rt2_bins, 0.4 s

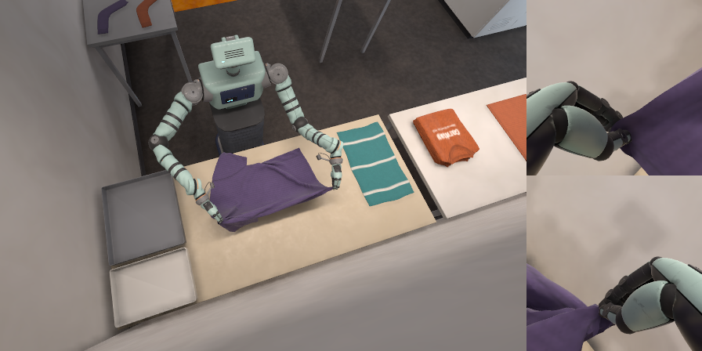R 722 -266 225, 54 19 -82, 77 27 57, 0, tips 15 39 102, 18 44 105, 6 43 104. L 734 325 231, 56 -11 -82, -81 15 -57, 0, tips 16 -36 103, 19 -48 106, 7 -45 105. Base. Camera 977 -164 1430, -32 13 -94, 30 95 3

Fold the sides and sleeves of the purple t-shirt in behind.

0 128 128 128 128 128 128 255 128 128 128 128 128 128 128 128 128 128 128 128 128 128 128 255 128 128 128 128 128 128 128 128 128 128 128 128
